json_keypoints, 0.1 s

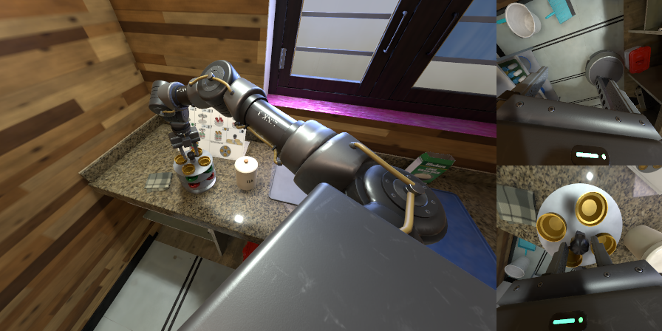R 682 -237 192, 0 0 -100, -26 -97 0, 44. L 338 459 341, 0 0 -100, 0 -100 0, 110. Base. Head -43 47. Camera 109 -54 702, 50 -47 -73, -68 -73 0
{"right": {"points": [682.5, -236.5, 312.3, 690.5, -205.8, 192.3, 673.9, -267.3, 192.4]}, "left": {"points": [337.8, 458.9, 461.3, 337.8, 393.8, 341.3, 337.8, 523.8, 341.3]}, "base": [0.0, 0.0, 0.000], "head": [-0.752, 0.819]}

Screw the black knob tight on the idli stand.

{"right": {"points": [682.6, -236.3, 313.2, 674.7, -205.5, 193.2, 690.0, -267.3, 193.2]}, "left": {"points": [337.7, 458.7, 461.3, 337.7, 393.7, 341.3, 337.7, 523.7, 341.3]}, "base": [0.1, 0.0, 0.000], "head": [-0.750, 0.820]}
